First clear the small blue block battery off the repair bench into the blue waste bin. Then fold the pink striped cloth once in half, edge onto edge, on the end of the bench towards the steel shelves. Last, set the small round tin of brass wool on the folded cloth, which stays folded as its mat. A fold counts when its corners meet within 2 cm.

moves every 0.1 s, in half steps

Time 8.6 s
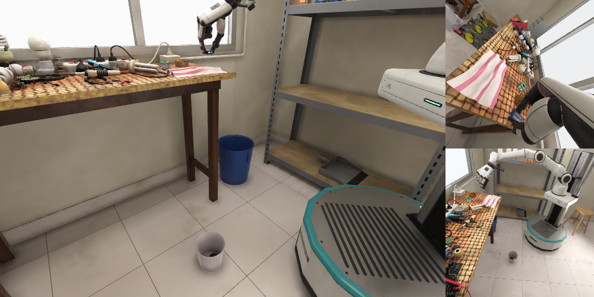C528 R486519524486595529407497462008t520546676i524586678m509564590r485560580l469560573e591438446

R574494576497520500500t509536486m500500499r500501499
R571506573496520501500
R570520572497520500500
R564538566497520500500
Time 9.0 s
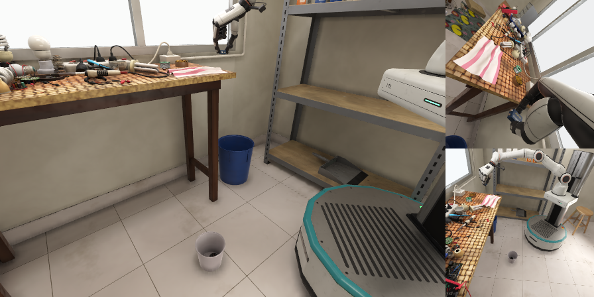C528 R502521541489596528403496477008t523545676i524586678m509564589r486561579l469560572e598439452

R556554557499520501500
R548572548500520500500
R536584537500520500500
R527596527499520501500
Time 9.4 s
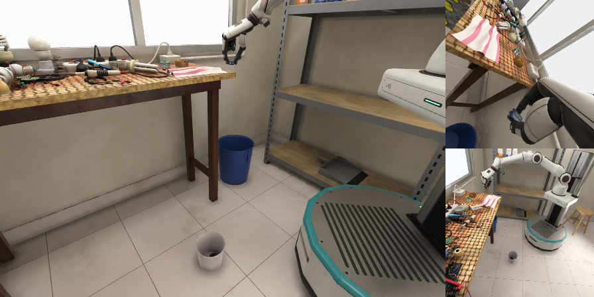C528 R512536552493596527400495492008t523545676i524586678m509564589r486561579l469560572e601445457

R518598517499520501500
R511600512500520500500
R508602509500520500500
R507604507499520501500
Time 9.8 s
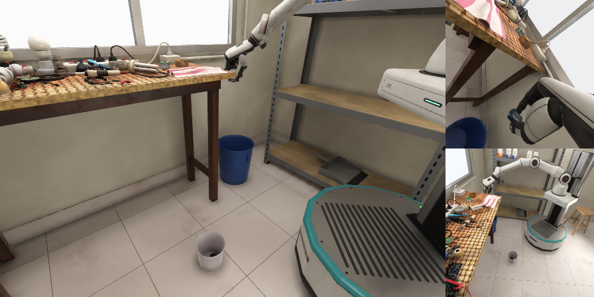C528 R515555555497597525400495505008t523545676i524586678m509564589r486561579l469560572e600455460

R507602507500520503500
R507602507500520503500
R505598509500520500500
R505592509500518500500
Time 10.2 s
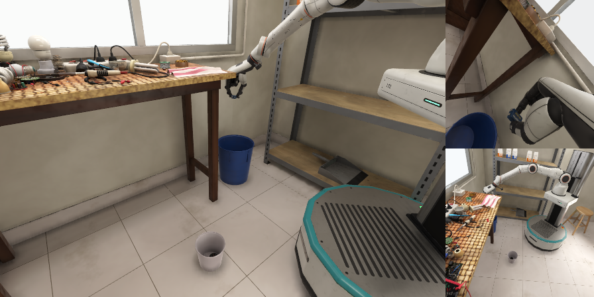C528 R518581557500598522403495523008t523545676i524586678m509564589r486561579l469560572e598470462

R504584507501516501500
R503564506501514501500
R500540503501508501500
R499518501501504501500
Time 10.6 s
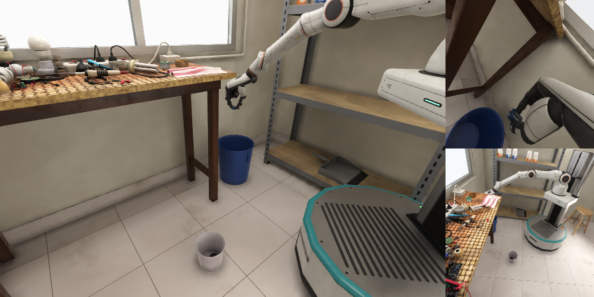C528 R519596558502598521405495532008t523545676i524586678m509564589r486561579l469560572e598484461

R499504499
hold
hold
hold
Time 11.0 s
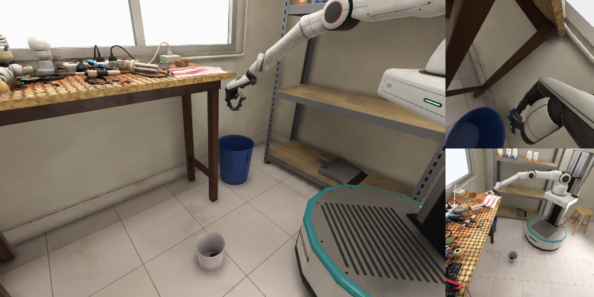C528 R519597558502598521406495533008t523545676i524586678m509564589r486561579l469560572e598484461

R501502499
R501508499e499512499
R501516499e500518500
R500522497501500501500e499522501
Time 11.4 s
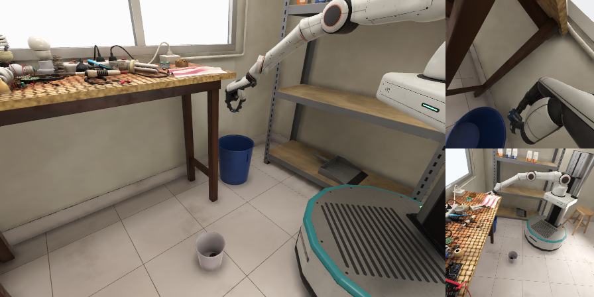C528 R519600558502598521406495533008t523545676i524586678m509564589r486561579l469560572e598487461

R501530499e500532500
R500536500e500542500
R501544499e500550500
R500548497e500556500
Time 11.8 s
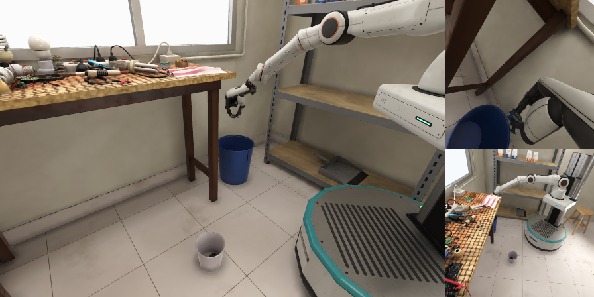C528 R519609558502598522406494533008t523545676i524586678m509564589r486561579l469560572e598495461

R501542499e499548499
R500536500e500542500
R500536500e500542500
R501540499e500544500
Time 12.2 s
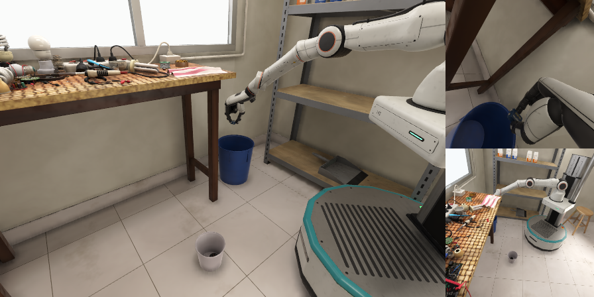C528 R519619558502598522406494533008t523545676i524586678m509564589r486561579l469560572e598505461

R501538499t504536486e500542500
R501534499e500540500
R500526500e500530500
R500530500e500536500
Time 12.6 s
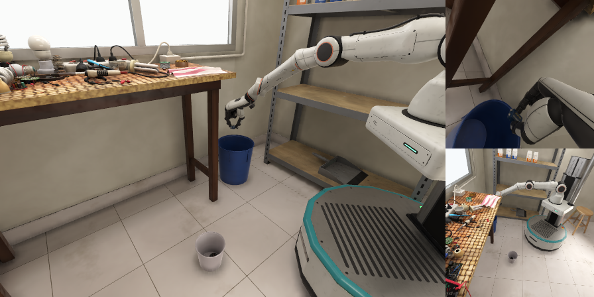C528 R519626558502598522406494533008t522545676i524586678m509564589r486561579l469560572e598513461

R500536497e500540500
R501536499e500540500
R500532500e500538500
R501536499e500540500
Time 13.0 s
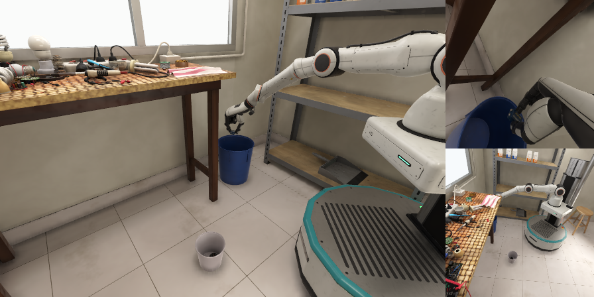C528 R519635558502598522406494533008t522545676i524586678m509564589r486561579l469560572e598522461

R501534499e500538500
R501532499e500536500
R501530499e500534500
R500528500e500532500
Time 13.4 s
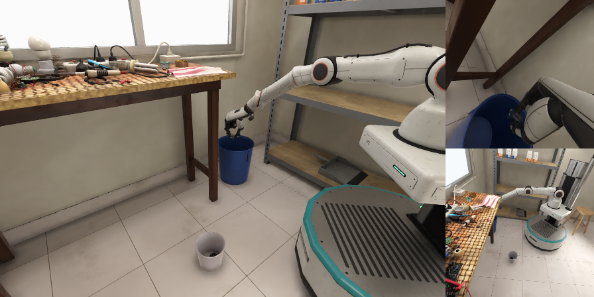C528 R519642558502598522406494533008t522545676i524586678m509564589r486561579l469560572e598529461

R501534499e499538501
R501538499e500542500
R500536500e500542500
R500536500e500542500
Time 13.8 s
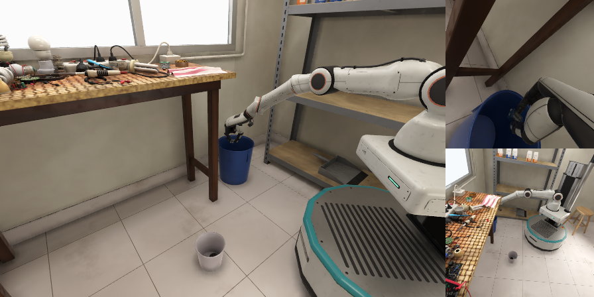C528 R519651558502598522406494533008t522545676i524586678m509564589r486561579l469560572e598538461

R500536497e499538501
R501536499e499540501
R500536500e500540500
R500538500e500544500
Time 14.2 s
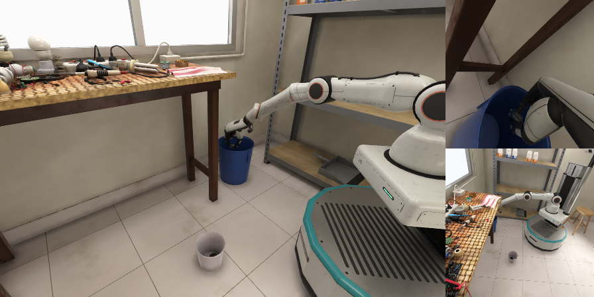C528 R519659558502598522406494533008t522545676i524586678m509564589r486561579l469560572e598547461

R500540500e500544500
R501540499e500544500
R501536499e500540500
R500530500e500536500
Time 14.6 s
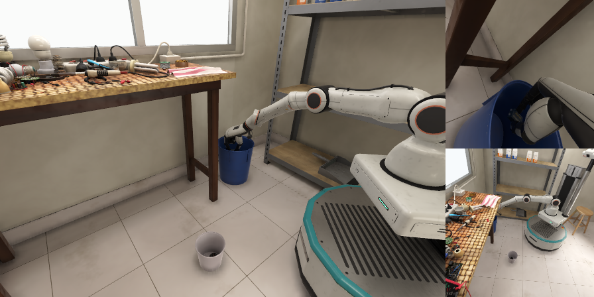C528 R519669558502598522406494533008t522545676i524586678m509564589r486561579l469560572e598556461

R500534500e500538500
R500538500e500542500
R500540497e500542500
R501532499e497534500
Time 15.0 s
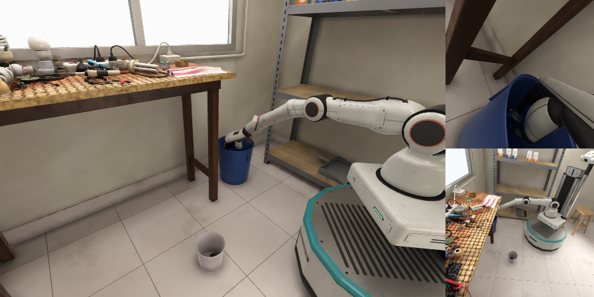C528 R519678558502598522406494533008t522545676i524586678m509564589r486561579l469560572e598565461

R500524500e499528501
R500518500e499522501
R501512499
hold
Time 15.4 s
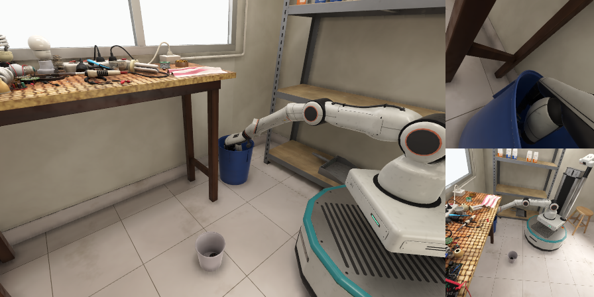C528 R519682558502598522406494533008t522545676i524586678m509564589r486561579l469560572e598569461

hold
hold
hold
R499498499
Rt505531489i504469487
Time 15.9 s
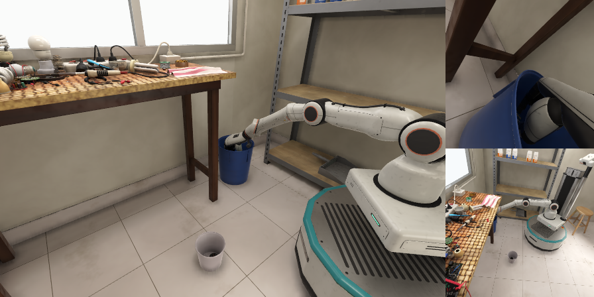C528 R519682558502598522406494533008t522545676i524586678m509564589r486561579l469560572e598569461

Rt502513497i501486496
R501498499499500499500t500499500i499500500
Ri500501500
R500498500t500499500i500502500
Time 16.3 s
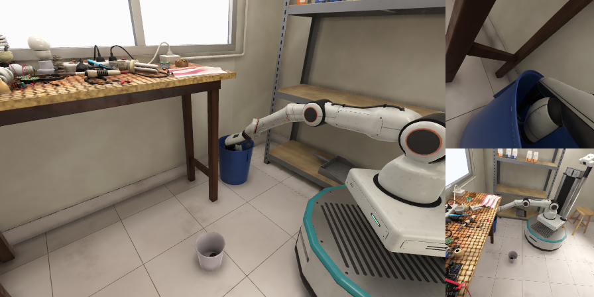C528 R519682558502598521406495533012t522543677i523587679m509564589r486561579l469560572e598570461

Rt500499500i500502500
Rt500496499i500504499m500500501r500500501l500500501
Rt500494499i499507499m500500503r500496504l500500504
Rt499496500i498506500m500498510r500497509l501497507
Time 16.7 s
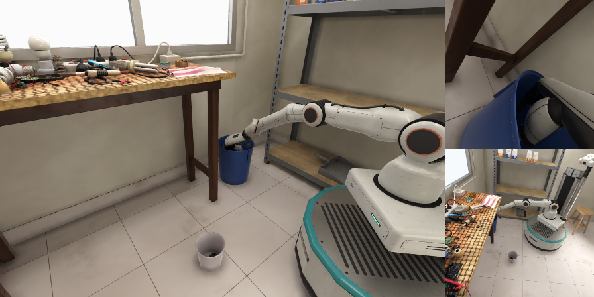C528 R519682558502598521406495533016t522540676i524591678m509564589r486560580l468560573e598570461

Ri498503500m500498512r500499506l501498504
R501494499m500497507r500500503l501498506
R501486499m500499505r500500503l501498504
R500476500m500500503l501498504e500480500
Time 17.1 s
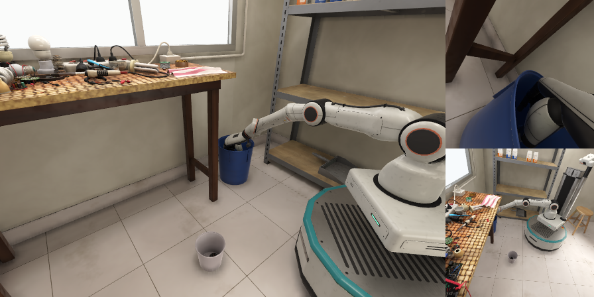C528 R519681558502598521406495533020t522537676i522596678m509560601r486557588l469556582e598569461

R500470500m500500503r500500503l500500502e500476497
R500464500m500501503r500500503l500500502e500470497
R501460499r500500503e500462500
R501454499l501500501e500454500
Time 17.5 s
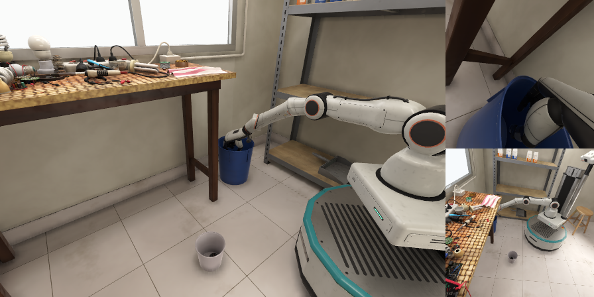C528 R519674558502598521406495533020t521537676i522596678m509561605r486557592l469555584e598561461

R501452499e500452500
R500460500r500500501e499464499
R501470499e500474500
R500472497e500474497
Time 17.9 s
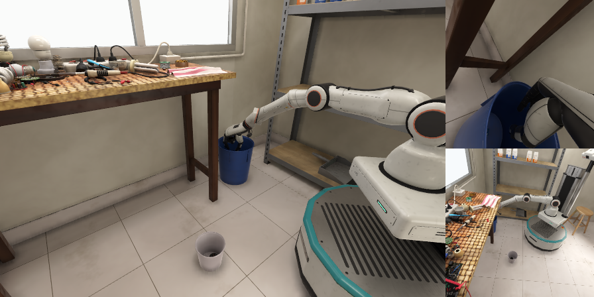C528 R519666558502598521406495533020t521537676i522596678m509561605r486557594l470555585e598553461

R500464500e501470499
R501460499e500464500
R501460499e500464500
R500456500e499462499
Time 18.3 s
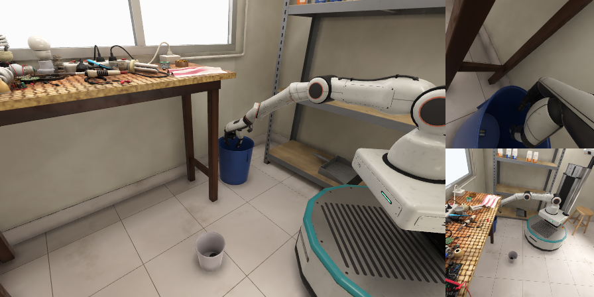C528 R519658558502598521406495533020t521537676i522596678m509561605r486557594l470555585e598545461

R501456499e500460500
R500452500e499456499
R500462500e499466499
R500476497e499480499
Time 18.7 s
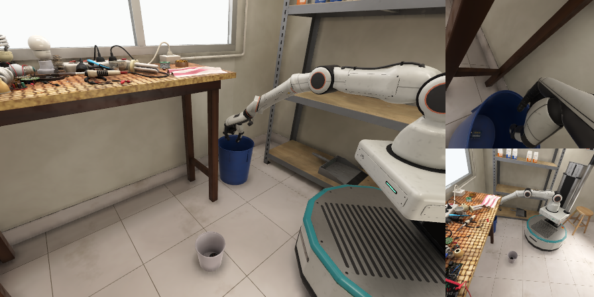C528 R519649558502598521406495533020t521537676i522596678m509561605r486557594l470555585e598537461

R502470496e500472500
R501458499e500462500
R501452501e503458500
R501456499e500460500
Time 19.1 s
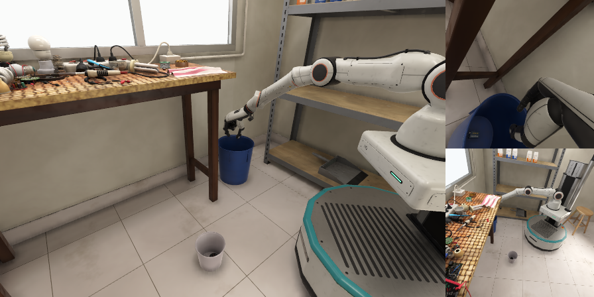C528 R519642558502598521406495533020t521537676i522596678m509561605r486557594l470555585e598529461

R500456500e501462499
R500456500e499462499
R501462499e499464499
R501464499e500468500
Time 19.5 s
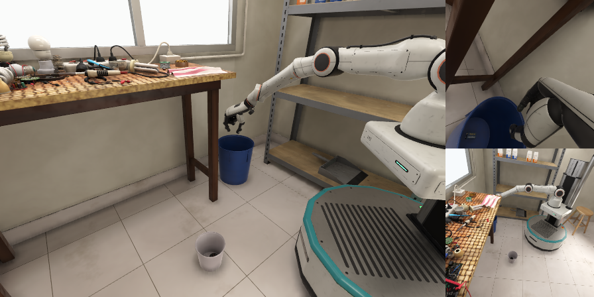C528 R519633558502598521406495533020t521537676i522596678m509561605r486557594l470555585e598521461

R500462497e500464497
R501458499e500462500
R501460499e500464500
R501464499e500470500
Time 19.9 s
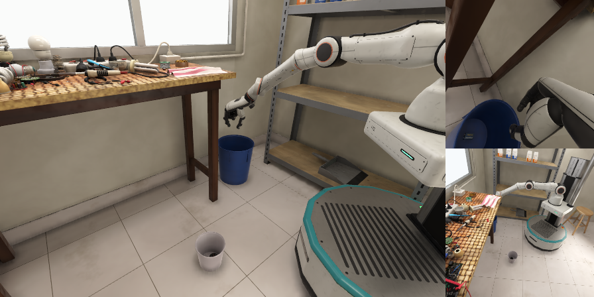C528 R519626558502598521406495533020t521537676i522596678m509561605r486557594l470555585e598513461

R501458499e500462500
R500456500e499462499
R500460500e500466497
R500462497e501466499
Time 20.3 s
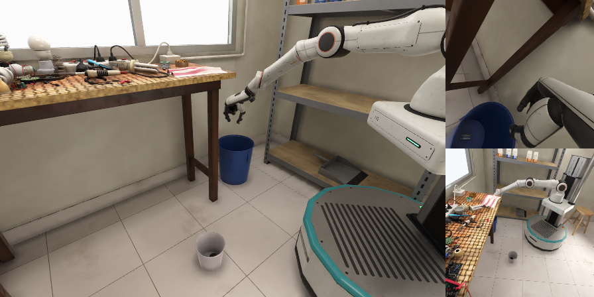C528 R519617558502598521406495533020t521537676i522596678m509561605r486557594l470555585e598505461

R501456499e500458497
R501452499e500456500
R501456499e501460499
R501464499e500470500
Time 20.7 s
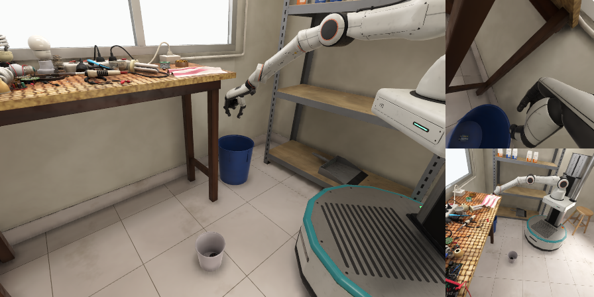C528 R519608558502598521406495533020t521537676i522596678m509561605r486557594l470555585e598496461

R501472499e501478499
R501480499e501486499
R501488499
hold
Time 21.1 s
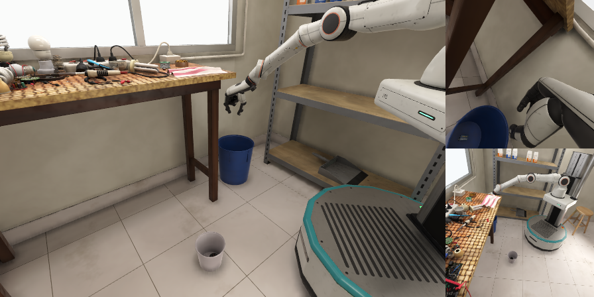C528 R519604558502598521406495533020t521537676i522596678m509561605r486557594l470555585e598492461

hold
hold
hold
hold
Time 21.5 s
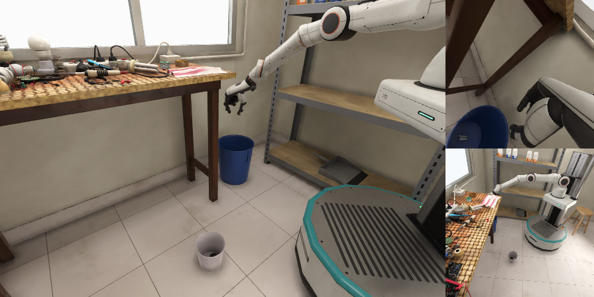C528 R519604558502598521406495533020t521537676i522596678m509561605r486557594l470555585e598492461

R505476490500496500500t500494500i500506500
R507454481499490499500t500493500i500507500
R509428474497484497500t500494500
R515416465495480497500
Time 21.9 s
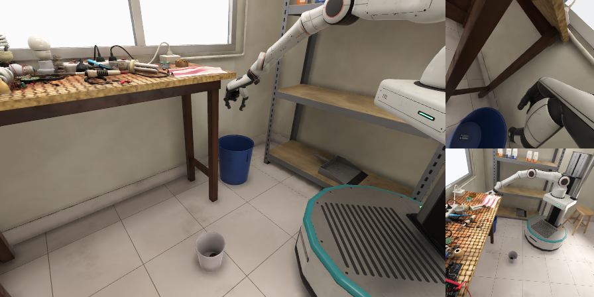C528 R520594554502598521403496524030t521530676i522602678m509562605r486557594l470555585e598480462

R516402461495478497500
R518394457493476495500
R517396456492476494500
R518396457492474494500
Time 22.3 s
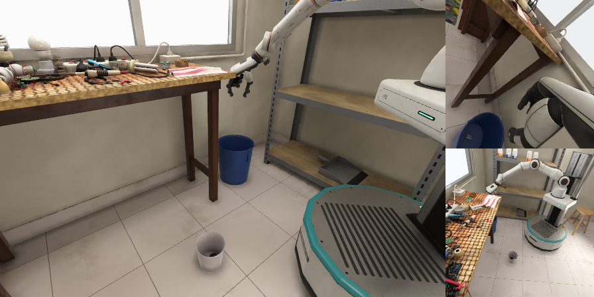C528 R523572545501598519400499507031t521530676i522603678m509562605r486557594l470555585e601458459

R518396457492474494500
R518396457489476494500
R517394456489476494500
R517394456492474494500
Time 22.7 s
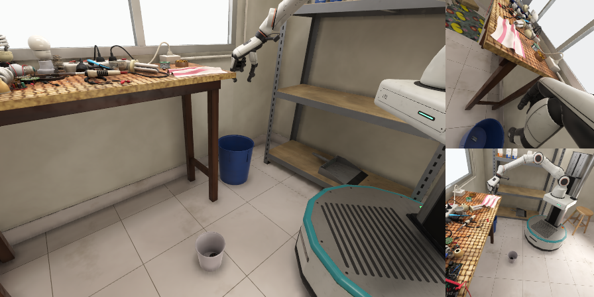C528 R526550536501599515401502488031t521530676i522603678m509562605r486557594l470555585e605443455

R515394454492474494500
R515398454490476492500
R508396452492476494500
R499398448492476494500
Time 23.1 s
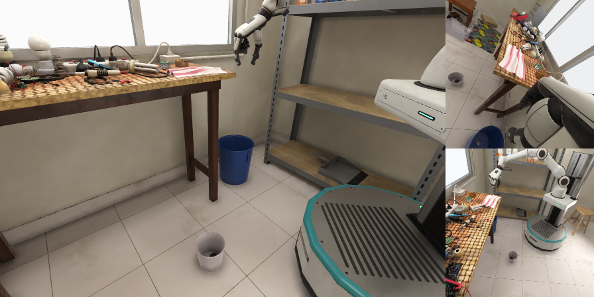C528 R528531528501599512404504472031t521530676i522603678m509562605r486557594l470555585e607433449

R485408438492474494500
R470420433490474492500
R446448433490476492500
R424476431492476494500
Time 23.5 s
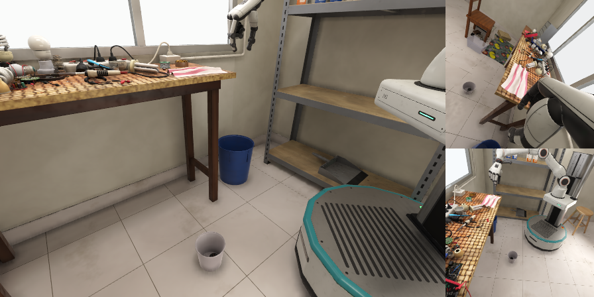C528 R519514513503600507412506452031t521530676i522603678m509562605r486557594l470555585e604430445

R412502432492474494500
R414518440493478495500
R422530446496486498500
R432536451
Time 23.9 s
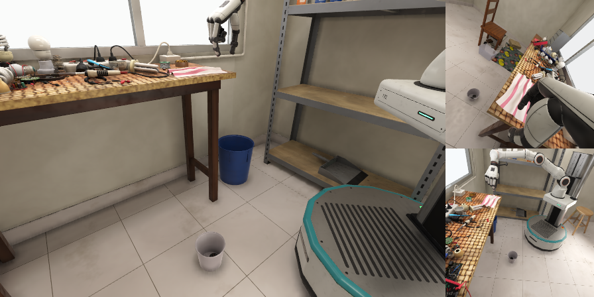C528 R501519501506600505420507440031t521530676i522603678m509562605r486557594l470555585e591444446

R449532465
R467524478
R486512491
hold
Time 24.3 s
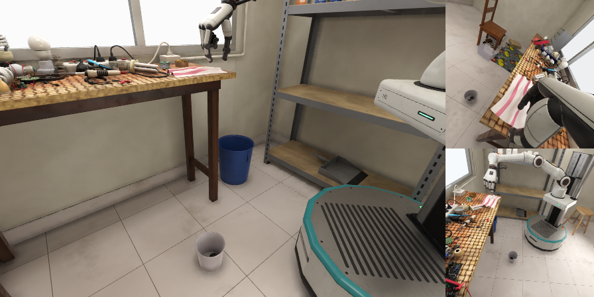C528 R495524497506600504420507441031t521530676i522603678m509562605r486557594l470555585e587448444

hold
R501496499500500500500
hold
hold
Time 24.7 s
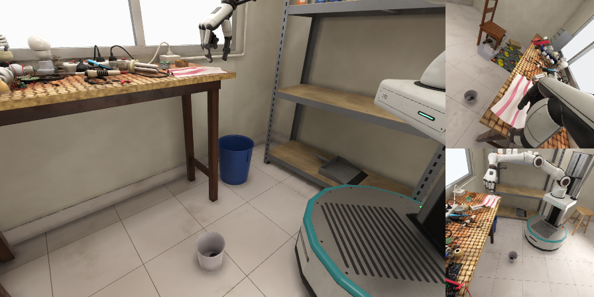C528 R495524497506600504420507441031t521530676i522603678m509562605r486557594l470555585e587448444

R501500499
R499516499
R499534499
R499534499
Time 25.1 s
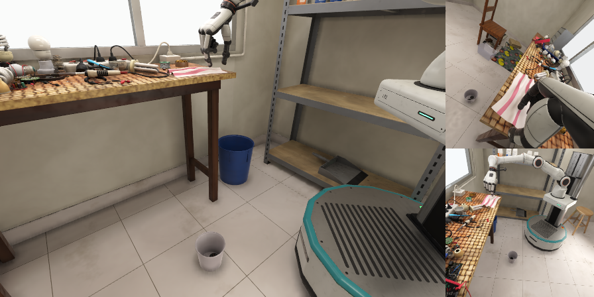C528 R494528497506600504420507441031t521530676i522603678m509562605r486557594l470555585e586450445

R501520499
R501512499
R501508499
R501504499
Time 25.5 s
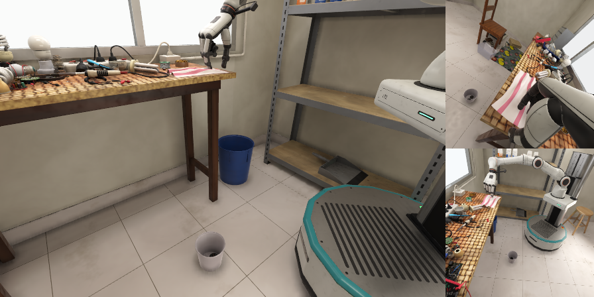C528 R494532497505600504420507441031t521530676i522602678m509562605r486557594l470555585e586451445

R503504500
R508504503i499501500
R515504511
R520504517
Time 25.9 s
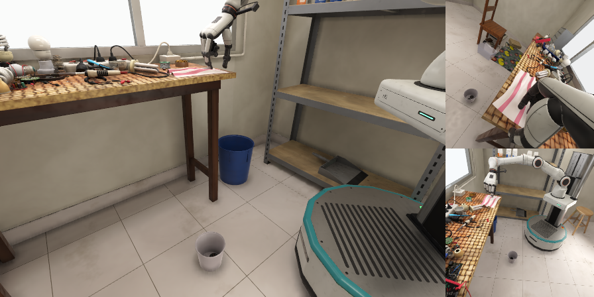C528 R496532498505600504420506440032t521530676i521605678m509562605r486557594l470555585e587451446

R523504520
R526504520
R527504521i500497500
R527504521
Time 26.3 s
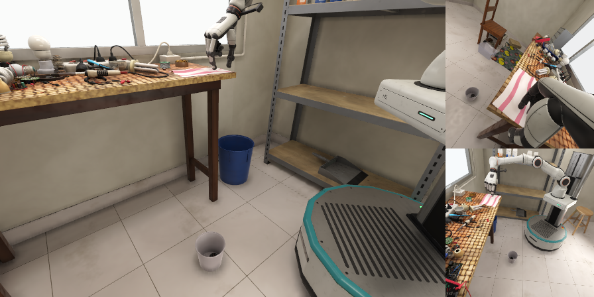C528 R500532502505600504420506441032t521530676i521605678m509562605r486557594l470555585e589450447

R526504520i501496500
R523504517
R520504514i501496500
Ri501496500
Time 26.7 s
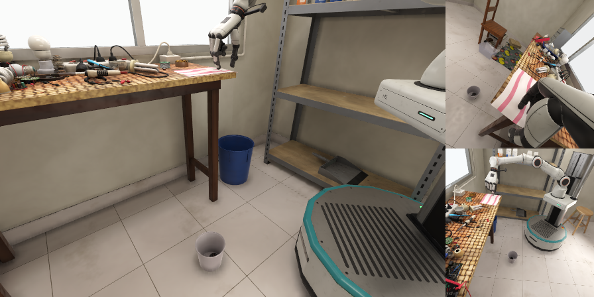C528 R504532506504600504420506441032t521530676i521604678m509562605r486557594l470555585e591451449

Ri500496500
Ri500496500
hold
Ri500496499
R505502503497500505500
R507496505486500518500
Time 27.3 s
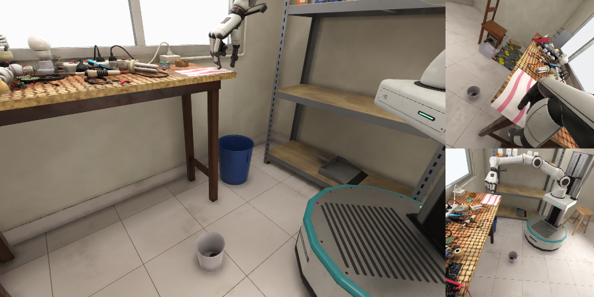C528 R504532506503600503420504440030t521530676i521601678m509562605r486557594l470555585e591451450

R508494503479502527500
R510500502479502530500i500501500
R511508501477500531500i500502500
R510510499477500531500
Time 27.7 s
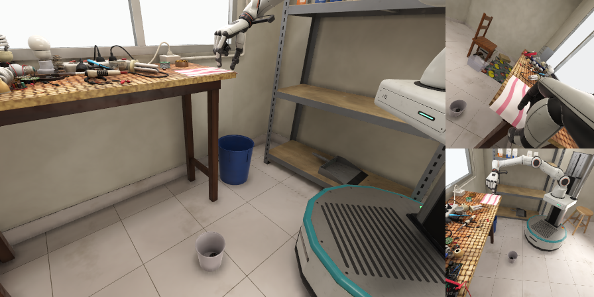C528 R504533505482597487422477442030t521530676i522601678m509562605r486557594l470555585e597453455

R507514499477500531500i500502500
R504514496477500531500
R503516495476502533500
R502514493477502531500
